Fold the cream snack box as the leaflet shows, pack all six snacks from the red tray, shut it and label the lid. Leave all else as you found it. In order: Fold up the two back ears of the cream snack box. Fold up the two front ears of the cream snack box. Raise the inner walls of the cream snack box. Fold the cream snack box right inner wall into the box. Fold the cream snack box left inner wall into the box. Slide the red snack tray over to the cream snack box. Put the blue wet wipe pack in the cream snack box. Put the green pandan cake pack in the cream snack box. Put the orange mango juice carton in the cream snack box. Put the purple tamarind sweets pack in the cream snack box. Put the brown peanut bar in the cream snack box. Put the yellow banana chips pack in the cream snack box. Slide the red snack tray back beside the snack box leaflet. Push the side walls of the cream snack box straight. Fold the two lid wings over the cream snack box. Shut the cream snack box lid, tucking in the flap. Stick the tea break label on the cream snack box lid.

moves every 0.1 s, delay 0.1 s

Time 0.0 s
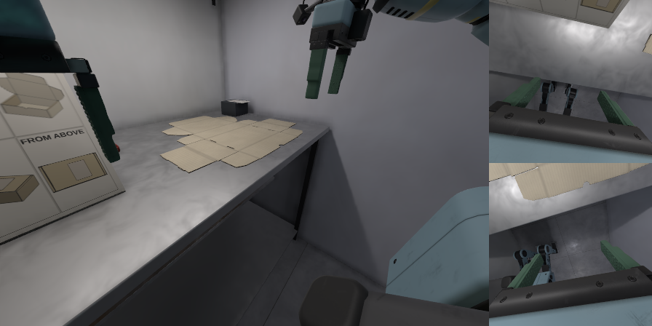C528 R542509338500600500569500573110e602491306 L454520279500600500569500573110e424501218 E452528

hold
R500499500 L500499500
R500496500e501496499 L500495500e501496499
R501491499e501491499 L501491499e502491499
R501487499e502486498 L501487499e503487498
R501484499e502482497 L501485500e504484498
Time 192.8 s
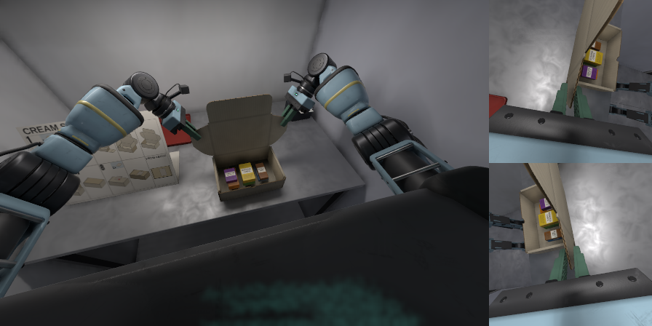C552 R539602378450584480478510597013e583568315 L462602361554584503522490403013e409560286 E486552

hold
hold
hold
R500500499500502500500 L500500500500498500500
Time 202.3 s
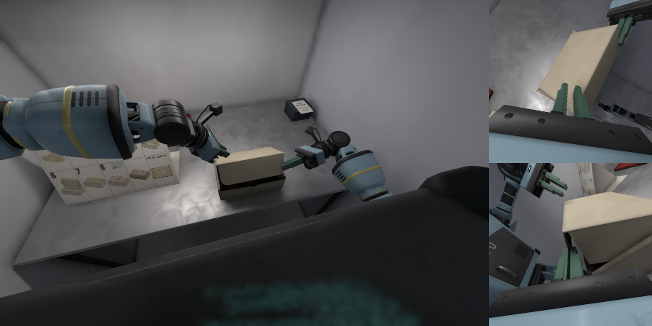C552 R535614333407519468483556581002e601606275 L490598341543585529541510409000e406533286 E486552

R499506502512500503500e502501498 L525504520490520506500
R500510501514500503500 L520511507493514504500
R500514501516500503500 L513521494497508503500
R500515500516500503500 L507524488e505508501
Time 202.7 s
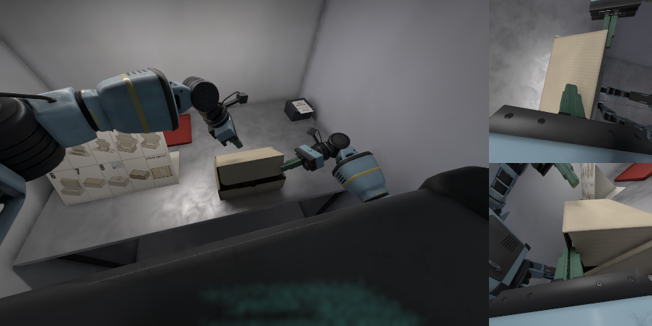C552 R534618334407521471481538590002e601607273 L500602345541591507518500402000e421540292 E486552

R500515500514500503500 L504523488500501500500e500507500
R500513500512500503500 L502520492e498507500
R500512499510500502500 L501518494
R500507500506500502500 L501513495
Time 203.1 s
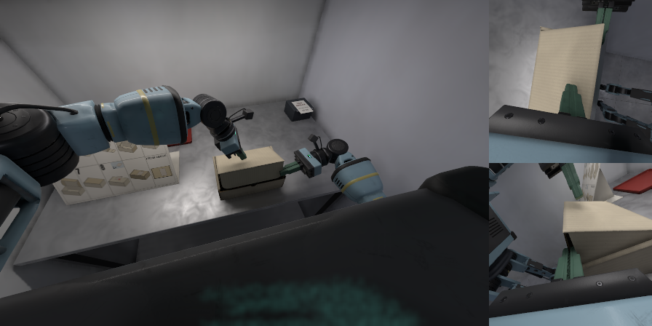C552 R535623333406522475479520596002e600609271 L502611341540591506516500401000e421543292 E486552

R500502500503500501514 L500509496
R500499499501500500509 L500506498
R501499498
R501500498
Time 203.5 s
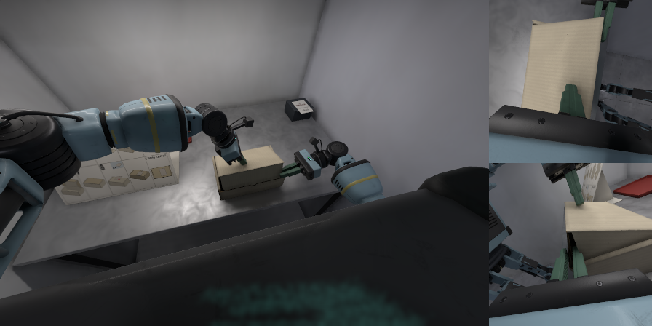C552 R535624333406523476479517596011e600609271 L502614340540591507516500401000e421544292 E486552

R501500499
R508499501
R517496503
R521495505
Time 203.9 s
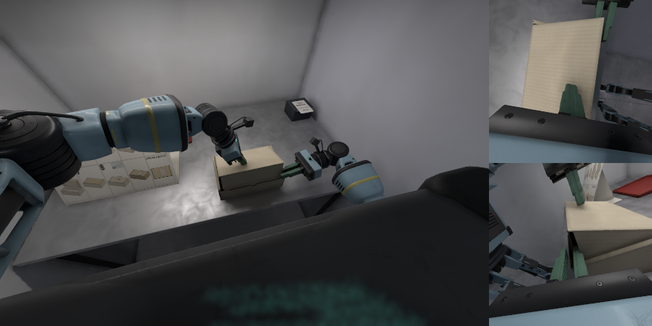C552 R537624333406523476479517596011e602609270 L503615340540591506516500401000e421544292 E486552

R521495505
R513497504
hold
R500500500
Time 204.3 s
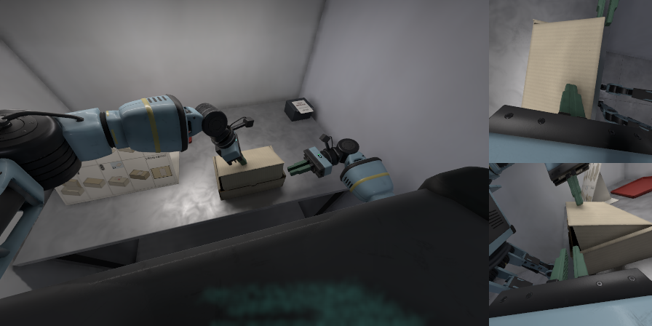C552 R544622335406523476479516596011e604607271 L502615340540591507516500401000e421544292 E486552

hold
hold
R501488500500500500507 L501507497
R503476501500500500514 L501514494
R504471501 L502518492
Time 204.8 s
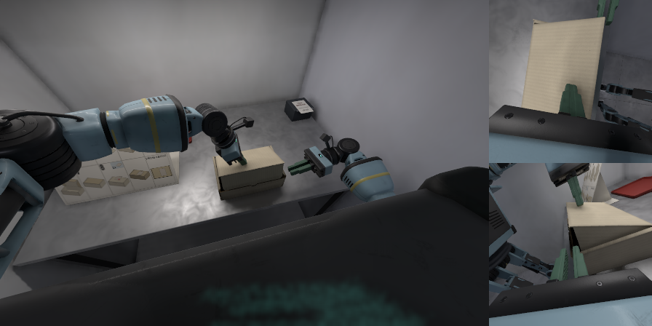C552 R544619335406523476479516596023e605606271 L503616339540591507516500401000e420545292 E486552

R503473500 L502518493
R501483500 L502516495
R500494500 L501515496
R500499500 L501515496e504506500
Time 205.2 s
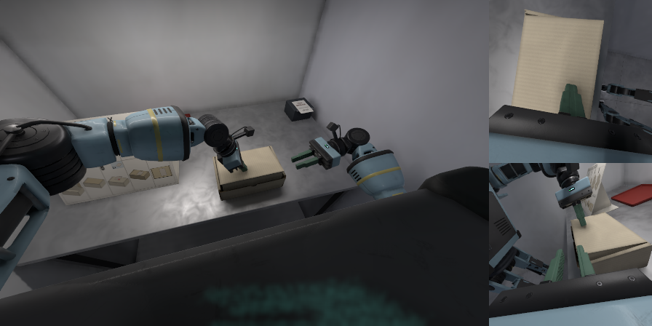C552 R545610335406523476479517596025e607604272 L503622337540591507516500401000e421549292 E486552

L501515496e504505500
L501509498
L500501499
L500480500
